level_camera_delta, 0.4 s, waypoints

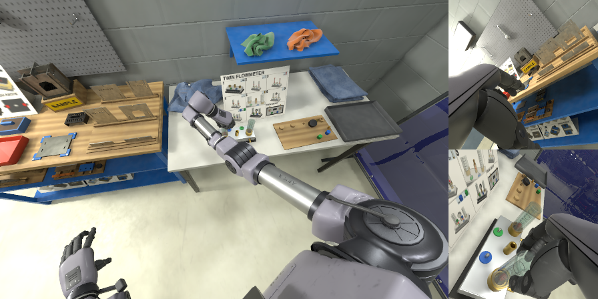R 1 658 496, 0 100 1, 100 0 3, 31, tips 15 24 124, 22 69 125, 5 70 125, -12 43 56, -28 40 51. L -422 597 -53, -35 88 33, 49 47 -73, 96, tips 15 12 123, 26 -105 124, 5 -106 125, -16 -106 122, -40 -102 103. Base. Head -39 62. Camera 1614, 0 88 47, 100 0 0

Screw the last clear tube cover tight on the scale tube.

R503500497498521500501t501500500i500501499m500501500r500500500l500499501 L501500499500500500500 B500500500
